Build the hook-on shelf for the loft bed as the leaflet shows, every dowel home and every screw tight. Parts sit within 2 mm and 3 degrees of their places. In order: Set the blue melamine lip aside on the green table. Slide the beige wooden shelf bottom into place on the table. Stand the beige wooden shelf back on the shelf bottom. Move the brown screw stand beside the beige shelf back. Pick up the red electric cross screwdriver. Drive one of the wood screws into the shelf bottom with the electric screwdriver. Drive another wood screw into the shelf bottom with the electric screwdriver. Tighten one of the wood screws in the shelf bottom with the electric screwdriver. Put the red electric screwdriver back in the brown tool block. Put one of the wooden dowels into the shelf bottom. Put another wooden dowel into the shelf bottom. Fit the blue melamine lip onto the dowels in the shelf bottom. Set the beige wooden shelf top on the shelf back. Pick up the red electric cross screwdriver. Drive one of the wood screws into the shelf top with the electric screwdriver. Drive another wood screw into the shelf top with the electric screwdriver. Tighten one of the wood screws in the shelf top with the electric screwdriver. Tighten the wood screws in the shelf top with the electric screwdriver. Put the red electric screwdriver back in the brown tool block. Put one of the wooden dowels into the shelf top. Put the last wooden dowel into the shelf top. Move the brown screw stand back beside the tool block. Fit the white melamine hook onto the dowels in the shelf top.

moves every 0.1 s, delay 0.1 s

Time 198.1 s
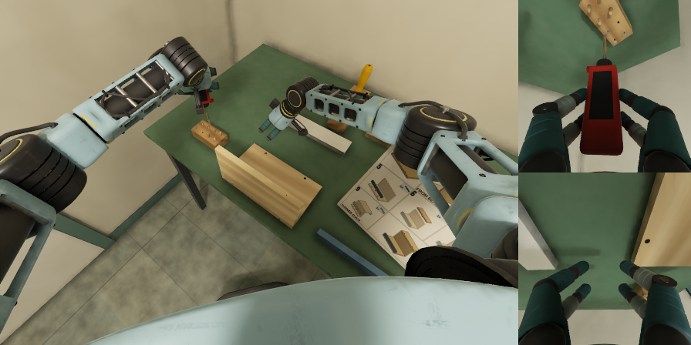C560 R510657383467591527438500422040t519472631i519528631m481528631r481472631e572581310 L456615390487574566402500480034t519523629i519472631m481475630r481524631e423574288 E488559

L493502502498501499500
L494504501
L496505500499500500500
L498505499
L499504498
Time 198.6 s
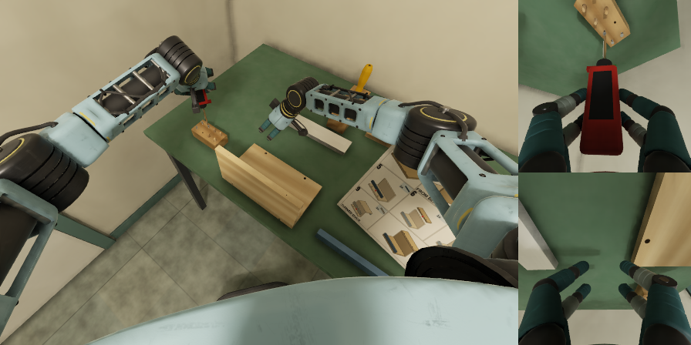C560 R510657383467591527438500422040t519472631i519528631m481528631r481472631e572581310 L454617391488576564402500481034t519523629i519472631m481475630r481524631e424574288 E488559

L499504498
hold
L499502498
L499500498
L500496499
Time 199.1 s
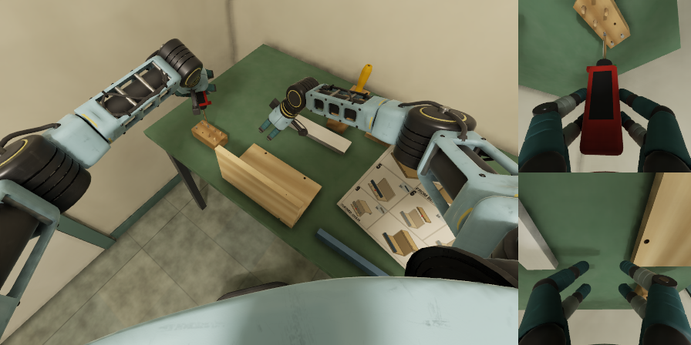C560 R510657383467591527438500422040t519472631i519528631m481528631r481472631e572581311 L454618391488576564402500481034t519523629i519472631m481475630r481524631e424574288 E488559

L500488499
R500498498 L500481499
L500477498
L500475498m500550466
L500472498
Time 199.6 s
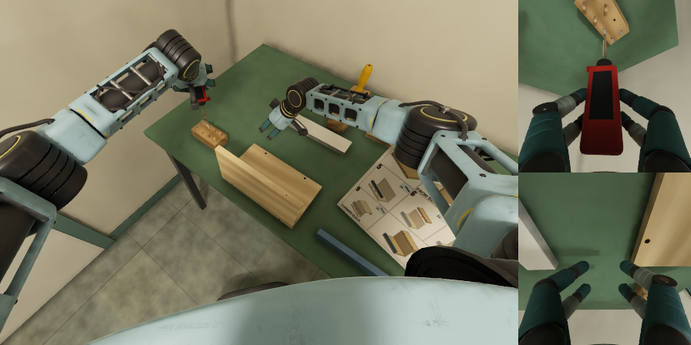C560 R510657383467591527438500422040t519472631i519528631m481528631r481472631e572581310 L454613391488576564402500481034t519523629i519472631m481475630r481524631e423573288 E488559

L500471498
L499473498
L499478498e501487503
L499486498
L499492498
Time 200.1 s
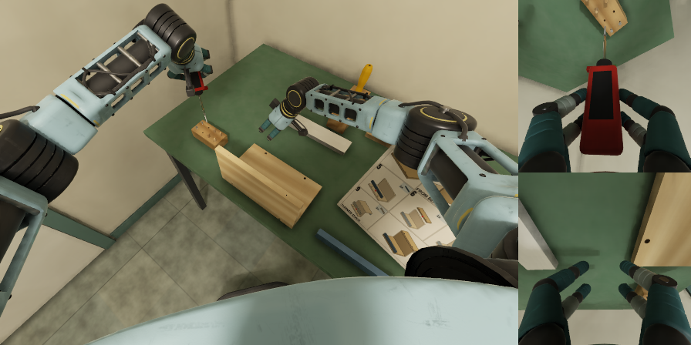C560 R510657383467591527438500422040t519472631i519528631m481528631r481472631e572581310 L454603391488576564402500481034t519523629i519472631m481475630r481524631e422569289 E488559

hold
hold
hold
L491496488499500499500
L482494477498499497500
L467492463497498494500
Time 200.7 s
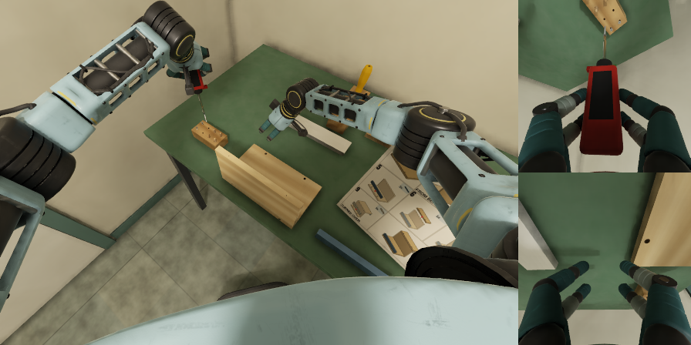C560 R510657383467591527438500422040t519472631i519528631m481528631r481472631e572581310 L454602391488576564402500481034t519523629i519472631m481475630r481524631e421567289 E488559

L458491455497497491500
L453494452496494487500
L454498455496492483500
L460503462496489481500
L466505469497487480500
